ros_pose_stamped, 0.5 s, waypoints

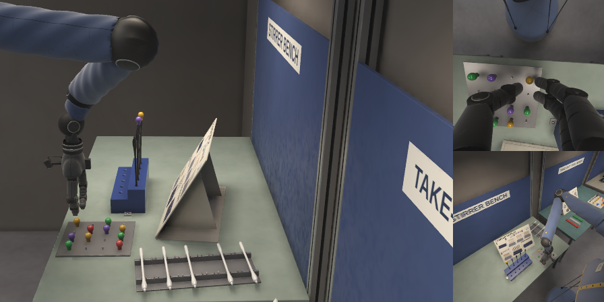R 470 -143 79, 0 0 -100, 29 96 0, 21, tips 0 -22 177, 15 21 178, -15 21 178. Base. Camera 268 -1819 866, 36 87 -34, 93 -37 3
pose: {position: {x: 0.4697, y: -0.1427, z: 0.0788}, orientation: {x: -0.147, y: -0.989, z: 0.002, w: 0.000}}
gripper: {position: 0.0207}
thumb: {thumb_x: 0.0000, thumb_y: -0.0223, thumb_z: 0.1766}
index: {index_x: 0.0152, index_y: 0.0210, index_z: 0.1783}
middle: {middle_x: -0.0152, middle_y: 0.0209, middle_z: 0.1783}
base: {forward: 0.0000, left: 0.0000, turn_left: 0.000}

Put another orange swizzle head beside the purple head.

pose: {position: {x: 0.4682, y: -0.1432, z: 0.0377}, orientation: {x: -0.148, y: -0.989, z: 0.001, w: -0.001}}
gripper: {position: 0.0213}
thumb: {thumb_x: 0.0000, thumb_y: -0.0229, thumb_z: 0.1768}
index: {index_x: 0.0152, index_y: 0.0215, index_z: 0.1784}
middle: {middle_x: -0.0152, middle_y: 0.0212, middle_z: 0.1784}
